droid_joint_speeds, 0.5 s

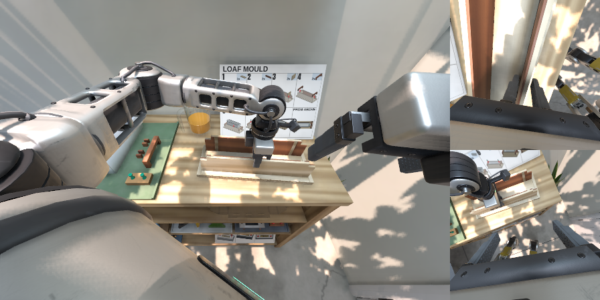R joints -37 147 77 132 -69 69 -105, 313 -58 318, 38 14 -91, 34 -94 0, 110. L joints 80 33 -90 103 -99 87 6, 424 104 89, 1 0 -100, -90 -43 -1, 26. Torso joints 457. Base. Head 30 48. Camera 108 39 478, 58 34 -74, 50 -87 0

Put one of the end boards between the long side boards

[0.00, 0.00, 0.00, 0.00, 0.00, 0.00, 0.00, 0.00, 0.09, 0.47, 0.12, 0.47, 0.14, 0.13, 0.29, 0.74, 0.000, 0.000, 0.000, 0.000, 0.00, 0.00]
